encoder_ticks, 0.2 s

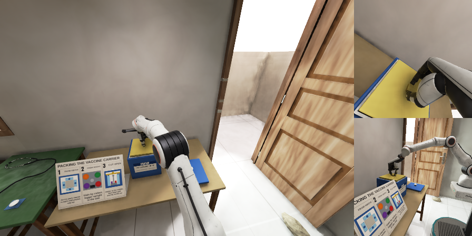R joints -14 41 70 -31 42 23, 836 165 266, -1 1 -100, 99 -12 -1, 11, tips 21 43 176, 22 87 178, 9 64 89, -14 60 80, -31 60 72. Torso joints 525. Base. Camera 30 130 899, 84 -26 -47, -30 -96 0
1892,2514,2840,1695,2524,2304,11,21,43,176,22,87,178,9,64,89,-14,60,80,-31,60,72,525,0,0,2048

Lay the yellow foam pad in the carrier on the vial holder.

1892,2520,2846,1692,2510,2316,0,22,58,173,24,73,174,9,64,89,-15,60,81,-31,60,72,525,0,0,2048
